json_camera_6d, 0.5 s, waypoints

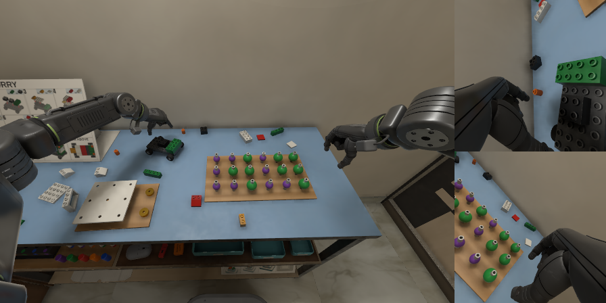R 270 11 440, 1 70 72, -17 -70 69, 30, tips 13 10 105, 12 69 105, 5 36 63, -8 34 55, -18 33 50. L -269 -90 705, -20 46 87, -82 41 -40, 53, tips 13 5 104, 13 -84 106, 5 -37 62, -8 -34 56, -18 -33 50. Base. Head 0 46. Camera 521, 0 -70 -72
{"right": {"position": [0.270, 0.011, 0.440], "rotation": [-0.985, 0.130, -0.116, -0.174, -0.704, 0.689], "gripper": 0.030, "thumb": [0.013, 0.010, 0.105], "index": [0.012, 0.069, 0.105], "middle": [0.005, 0.036, 0.063], "ring": [-0.008, 0.034, 0.055], "little": [-0.018, 0.033, 0.050]}, "left": {"position": [-0.269, -0.090, 0.705], "rotation": [0.537, 0.790, -0.297, -0.820, 0.405, -0.404], "gripper": 0.053, "thumb": [0.013, 0.005, 0.104], "index": [0.013, -0.084, 0.106], "middle": [0.005, -0.037, 0.062], "ring": [-0.008, -0.034, 0.056], "little": [-0.018, -0.033, 0.050]}, "base": [0.000, 0.000, 0.000], "head": [-0.001, 0.799]}

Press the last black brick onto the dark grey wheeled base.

{"right": {"position": [0.271, 0.011, 0.440], "rotation": [-0.985, 0.129, -0.117, -0.174, -0.704, 0.689], "gripper": 0.030, "thumb": [0.012, 0.010, 0.104], "index": [0.012, 0.069, 0.105], "middle": [0.005, 0.036, 0.063], "ring": [-0.008, 0.034, 0.055], "little": [-0.018, 0.033, 0.050]}, "left": {"position": [-0.268, -0.090, 0.705], "rotation": [0.537, 0.790, -0.296, -0.820, 0.405, -0.405], "gripper": 0.053, "thumb": [0.013, 0.005, 0.104], "index": [0.012, -0.084, 0.105], "middle": [0.005, -0.037, 0.062], "ring": [-0.009, -0.034, 0.056], "little": [-0.018, -0.033, 0.050]}, "base": [0.000, 0.001, -0.192], "head": [-0.002, 0.799]}
